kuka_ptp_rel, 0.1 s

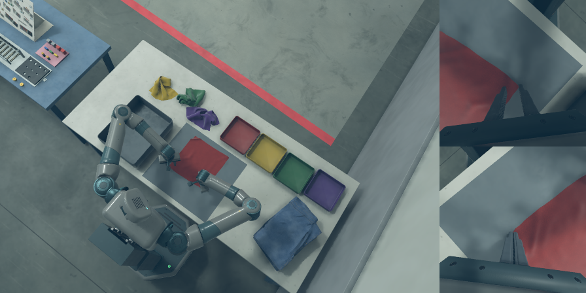R joints 84 33 -106 125 75 -77 -42, 455 -116 813, 0 0 -100, 69 73 0, 1. L joints 91 35 -113 127 76 -72 -39, 449 143 823, 0 0 -100, -73 69 0, 33. Torso joints 688. Base. Camera 52 -410 2976, 30 16 -94, 59 -81 5

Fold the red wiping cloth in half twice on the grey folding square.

R: GRIP(1.9)
L: PTP_REL {A1 -0.21, A2 -0.17, A3 -0.05, A4 -0.18, A5 -0.19, A6 0.07, A7 0.06}
